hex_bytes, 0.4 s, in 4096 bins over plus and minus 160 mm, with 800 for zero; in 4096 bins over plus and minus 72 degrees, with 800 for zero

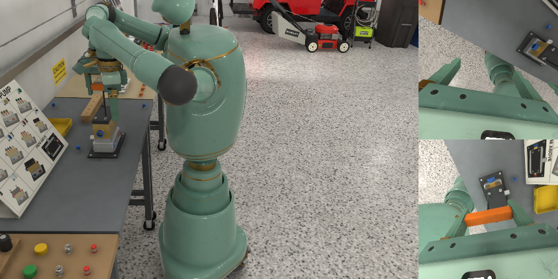R -348 470 1152, 0 100 0, -100 0 5, 79. L -267 445 968, 0 100 0, -30 0 95, 110. Base. Camera 1567, 2 49 87, 100 -4 0

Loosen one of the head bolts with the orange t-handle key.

81185C7F68038019215E6800800800800800800000800800800
